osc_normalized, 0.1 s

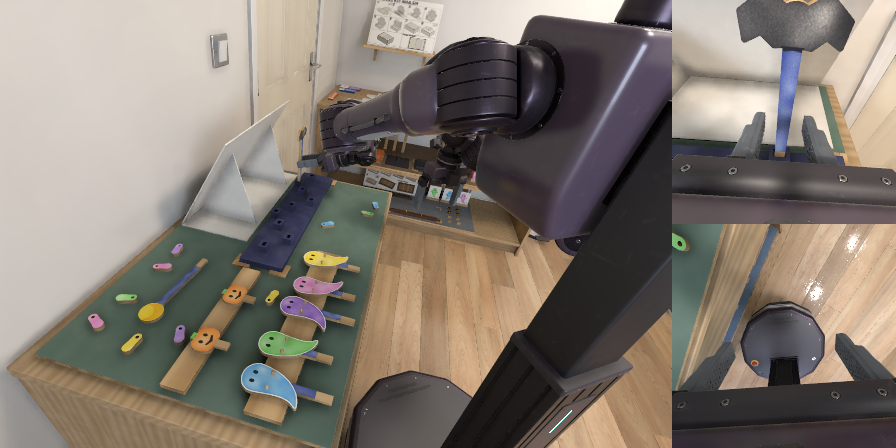R 374 -37 914, 0 0 -100, 0 -100 0, 110. L 687 270 910, 51 79 -34, 84 -54 0, 40. Base. Camera -296 553 1383, 75 -33 -57, -33 -94 11

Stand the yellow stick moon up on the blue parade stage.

[0.000, 0.000, 0.000, 0.000, 0.000, 0.000, -1.00, -0.006, 0.002, -0.002, 0.000, 0.000, 0.000, 0.27, 0.000, 0.000, 0.000]
